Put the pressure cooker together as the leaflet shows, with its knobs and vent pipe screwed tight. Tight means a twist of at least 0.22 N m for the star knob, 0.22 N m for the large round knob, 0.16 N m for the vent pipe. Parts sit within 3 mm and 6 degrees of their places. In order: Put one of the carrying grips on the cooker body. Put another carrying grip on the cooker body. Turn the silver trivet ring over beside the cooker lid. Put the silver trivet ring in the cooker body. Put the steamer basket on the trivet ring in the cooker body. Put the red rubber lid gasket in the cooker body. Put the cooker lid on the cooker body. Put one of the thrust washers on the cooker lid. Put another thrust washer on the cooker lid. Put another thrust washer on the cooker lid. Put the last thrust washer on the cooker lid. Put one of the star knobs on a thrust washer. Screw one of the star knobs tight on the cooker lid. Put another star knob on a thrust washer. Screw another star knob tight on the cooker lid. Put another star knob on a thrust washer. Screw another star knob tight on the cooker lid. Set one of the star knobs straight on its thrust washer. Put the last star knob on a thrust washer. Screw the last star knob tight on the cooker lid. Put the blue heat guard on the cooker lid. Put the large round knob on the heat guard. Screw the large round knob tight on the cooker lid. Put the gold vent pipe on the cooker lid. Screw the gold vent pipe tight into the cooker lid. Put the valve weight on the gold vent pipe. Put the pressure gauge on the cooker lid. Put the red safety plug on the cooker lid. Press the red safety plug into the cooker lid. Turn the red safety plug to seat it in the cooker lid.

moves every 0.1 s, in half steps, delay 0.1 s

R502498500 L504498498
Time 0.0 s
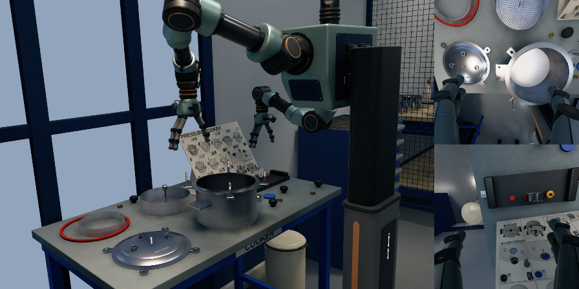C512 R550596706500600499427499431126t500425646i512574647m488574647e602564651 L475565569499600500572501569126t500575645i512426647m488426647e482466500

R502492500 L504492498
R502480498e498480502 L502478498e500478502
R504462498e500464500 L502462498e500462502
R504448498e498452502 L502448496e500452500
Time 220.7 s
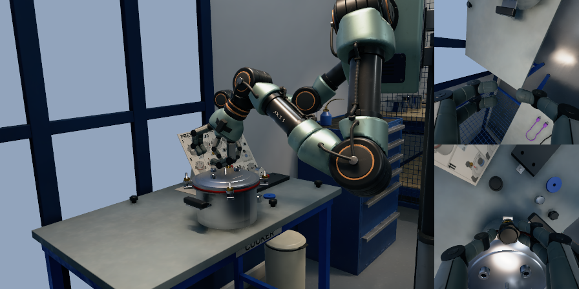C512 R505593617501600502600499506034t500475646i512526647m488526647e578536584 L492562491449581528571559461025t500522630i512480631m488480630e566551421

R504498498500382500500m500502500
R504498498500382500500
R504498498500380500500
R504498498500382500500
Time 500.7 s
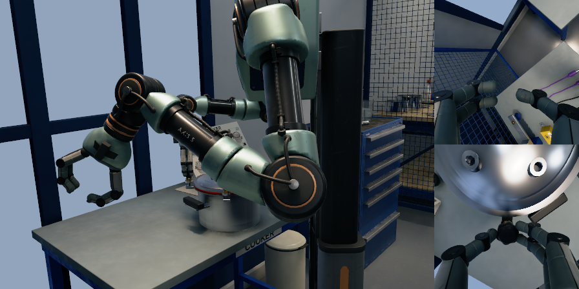C512 R470593581502600499490500401027t500477645i512522646m488522647e547541601 L433562426442581504581559495025t500522630i512480631m488480630e530552393

R504498496500616500500
R504498496500616500500
R504498496500616500500
R504498496500616500500
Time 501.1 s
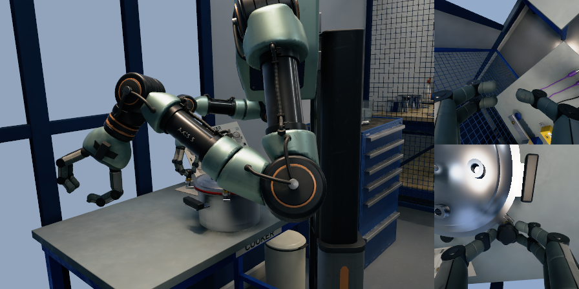C512 R471593581501600498420500440027t500477645i512521646m488522647e547541601 L433562427442581504581559495025t500522630i512480631m488480630e530552393

R504498496500614500500
R504498496500614500500
R504498496500614500500
R502498496500614500500
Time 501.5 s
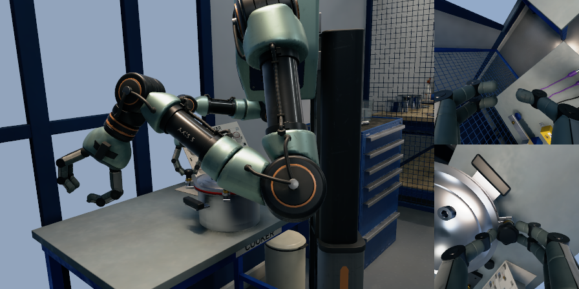C512 R472594580499600498402500519027t500477645i512522646m488522647e548541601 L433562427442581504581559495025t500522630i512480631m488480630e530552393

R502498496500616500500
R500498496500616500500
R500498496500618500500
R500498496500616500500
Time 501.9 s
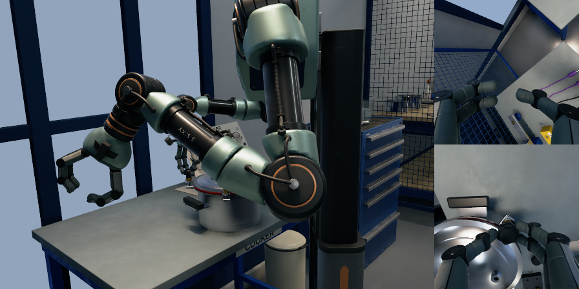C512 R472594579499600500448500586027t500478645i512522646m488522647e548542600 L433562427442581504581559494025t500522630i512480631m488480630e530552393

R500498496500616500500
R500498498500616500500
R500500498500614500500
R502498498500616500500
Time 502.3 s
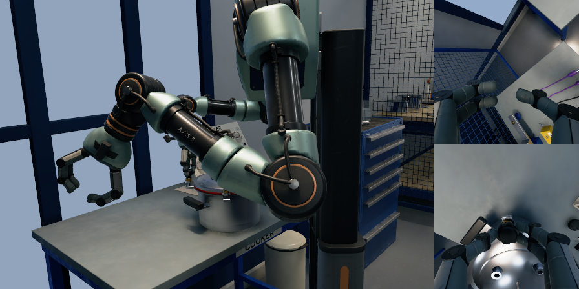C512 R471594579499600501528499596027t500478645i512522646m488522647e547542600 L433562427442581504581559494025t500522630i512480631m488480630e530552393

R502498498500606500500
R502498498500568500500
hold
hold
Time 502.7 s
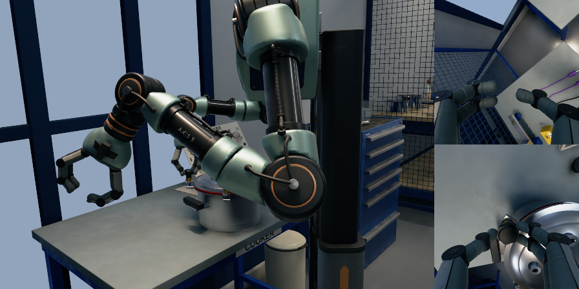C512 R470594579500600501584499554027t500478645i512522646m488522647e547542600 L433562427442581504581559495025t500522630i512480631m488480630e530552393

hold
Rt500504499i500496499m500496499
R502498498500498500500t500499500i500499500m500499500
R502498498500494500500t500498500i500502500m500502500
R502498498500486500500t500497500i500503500m500503500
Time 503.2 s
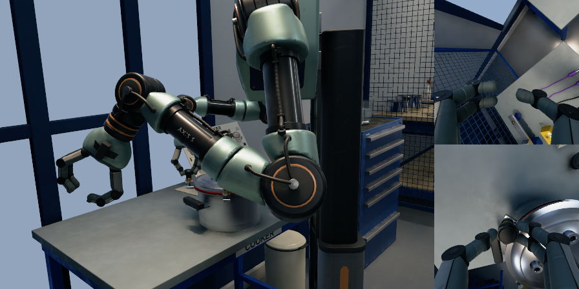C512 R470594579500600501584499554028t500477645i512523646m488522647e547542600 L433562427442581504581559495025t500522630i512480631m488480630e530552393

R504498498500448500500t500497500i500504500m500504500
R504498498500408500500t500496500i500505500m500505500
R504498498500386502500i500503500
R502500498500386502500t500497500
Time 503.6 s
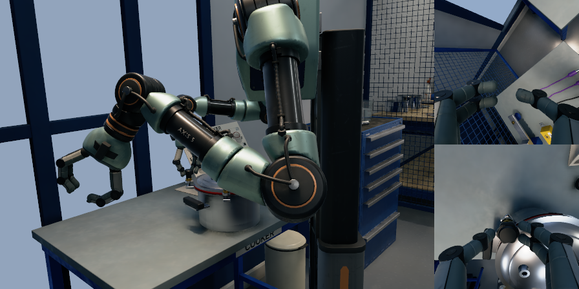C512 R471594578500600501559499580036t500473645i512527647m488527647e547542600 L433562426442581504581559495025t500522630i512480631m488480630e530552393

R504500498500384500500
R504498500500384500500
R504496502500384500500
R504498502500384500500
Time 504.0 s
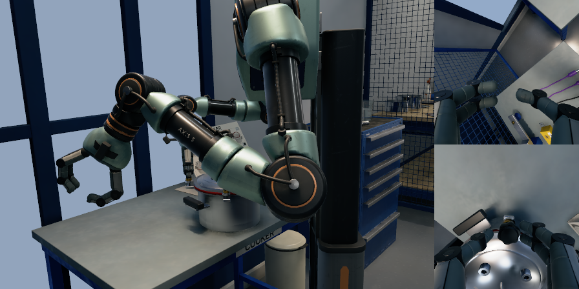C512 R472594579499600500479499598041t500470645i512528647m488529647e547542600 L433562426442581504581559495025t500522630i512480631m488480630e530552393

R502500500500384500500
R502500500500382500500
R502498500500382500500
R504496500500380500500
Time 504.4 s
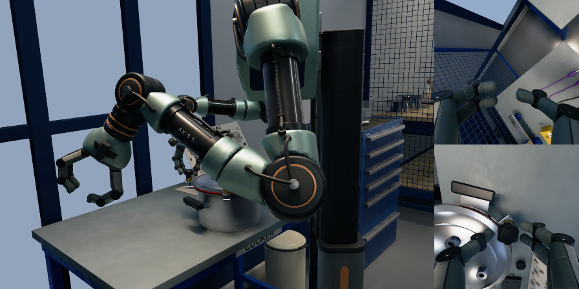C512 R472594580499600499414500551041t500470645i512528647m488529647e548542600 L433562426442581504581559495025t500522630i512480631m488480630e530552393

R504498500500382500500
R502498502500384500500
R502498502500384500500
R500498500500384500500
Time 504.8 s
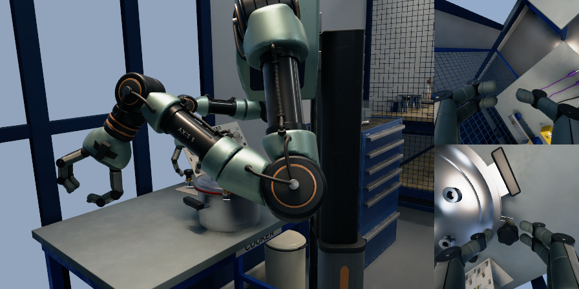C512 R472594581500600499405500468041t500470645i512528647m488529647e548541601 L433562426442581504581559495025t500522630i512480631m488480630e530552393

R500498500500382500500
R500498500500384500500
R502498500500382500500
R502498500500382500500
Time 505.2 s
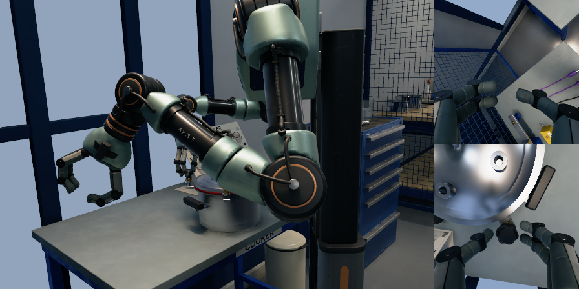C512 R471594581501600499461500408041t500470645i512528647m488529647e547541601 L433562426442581504581559495025t500522630i512480631m488480630e530552393

R500498500500382500500
R500498498500382500500
R500500498500384500500
R500498498500384500500
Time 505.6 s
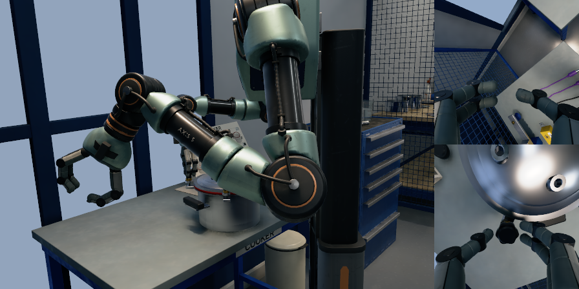C512 R470593581502600500544499410041t500470645i512528647m488529647e547541601 L433562426442581504581559495025t500522630i512480631m488480630e530552393

R500498498500382500500
R502498496500392500500
R502498496500430500500
R502498498
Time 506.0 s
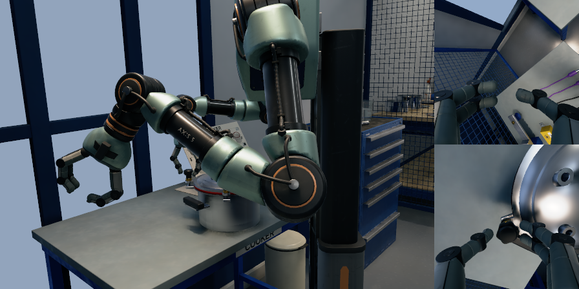C512 R469594579501600501596499472041t500470645i512528647m488529647e547542600 L433562426442581504581559495025t500522630i512480631m488480630e530552393

hold
hold
Rt500505500i500495500m500494499
R502498500500502500500
R502498500500506500500t500505500i500495500m500494500
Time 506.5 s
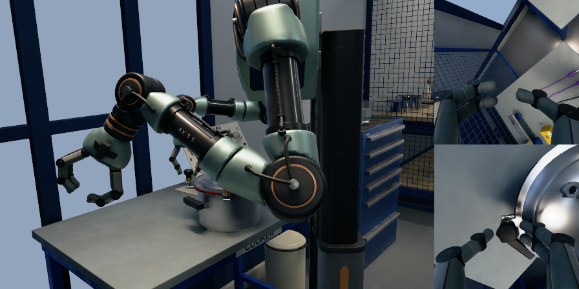C512 R469594579501600501599499483039t500471645i512527647m488528647e547543599 L433562426442581504581559495025t500522630i512480631m488480630e530552393

R502498500500514502500t500505500i500495500m500495500
R502498500500552502500t500504500i500500499m500495500
R502500500500592500500t500501500i500498500m500499500
R502500500500612500500t500505498i500496499m500497499
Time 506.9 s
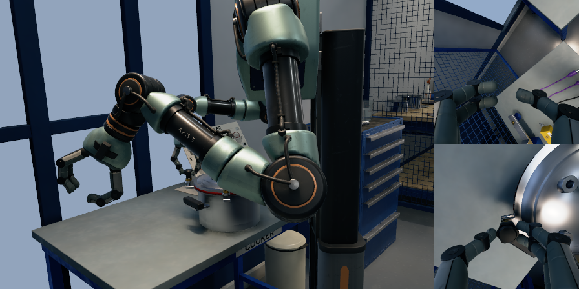C512 R469593579501600501594500467030t500476646i512524647m488522647e547542600 L433562426442581504581559495025t500522630i512480631m488480630e530552393

R504500502500616500500t500508497i500493498m500494498
R504498502500618500500t500509497i500492498m500493498
R504498500500616500500t500510497i500492498m500493498
R504498500500618500500
